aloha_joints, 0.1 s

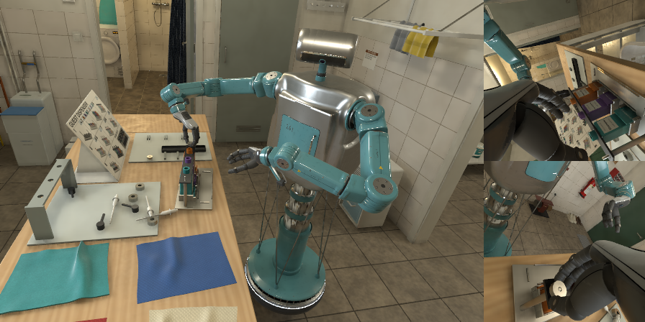R joints 66 62 -56 87 114 -88 -78, 442 -323 147, 2 2 -100, -16 99 2, 19, tips 14 30 124, 24 65 125, 6 64 125. L joints 62 41 -64 116 87 -35 -91, 465 -4 200, 70 -54 -47, 60 80 -2, 59, tips 15 -10 125, 24 -84 126, 7 -84 126. Torso joints 359. Base. Camera 1053 694 740, -58 -64 -49, -77 63 8
[1.075, 0.720, -1.119, 2.016, 1.523, -0.618, -1.590, 0.62, 0.015, -0.010, 0.125, 0.024, -0.084, 0.126, 0.007, -0.084, 0.126, 1.153, 1.087, -0.980, 1.517, 1.985, -1.534, -1.363, 0.20, 0.014, 0.030, 0.124, 0.024, 0.065, 0.125, 0.006, 0.064, 0.125, 0.359, 0.000, 0.000, 0.000]

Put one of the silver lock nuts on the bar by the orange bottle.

[1.075, 0.720, -1.119, 2.016, 1.522, -0.618, -1.590, 0.62, 0.015, -0.010, 0.125, 0.024, -0.083, 0.126, 0.007, -0.084, 0.125, 1.117, 1.145, -0.965, 1.592, 1.975, -1.419, -1.226, 0.04, 0.017, 0.038, 0.122, 0.024, 0.062, 0.124, 0.006, 0.061, 0.124, 0.359, 0.000, 0.000, 0.000]
